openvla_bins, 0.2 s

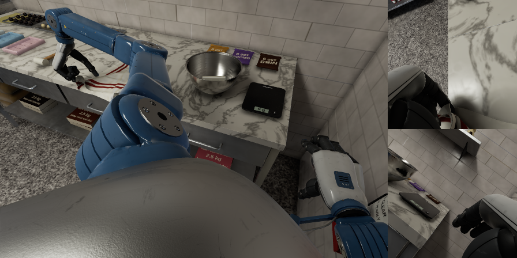R 344 123 612, 13 15 98, 18 -98 12, 136, tips 21 -15 175, 30 149 177, 6 149 178, -18 150 173, -40 147 146. L -544 -256 989, 37 60 71, 92 -33 -20, 59, tips 21 -7 177, 22 -111 179, 9 -62 103, -14 -57 92, -30 -56 83. Camera 593, 0 -67 -74

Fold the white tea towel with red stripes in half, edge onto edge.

128 128 128 128 128 128 255 128 128 128 128 128 128 128 128 128 128 128 128 128 128 128 130 128 127 128 146 145 145 128 128 128 128 120 127 128 129 130 128 128 129 128 128 129
